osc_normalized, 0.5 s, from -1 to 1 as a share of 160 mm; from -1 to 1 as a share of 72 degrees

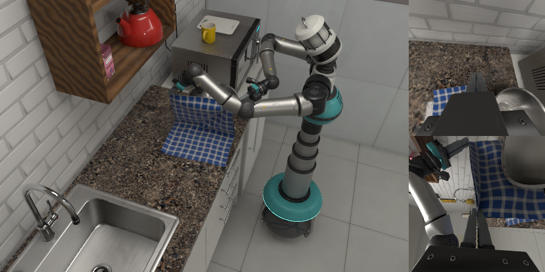R 364 212 1122, 59 78 -20, -11 -16 -98, 3. L 661 255 1148, 62 -17 -77, 2 -97 23, 2. Camera 8 1522 2241, 25 -67 -70, -93 -36 0

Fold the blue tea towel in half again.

[-0.020, 0.212, -0.369, -0.051, 0.038, 0.052, 1.00, -0.033, 0.254, -0.378, -0.001, -0.002, 0.036, 0.89]
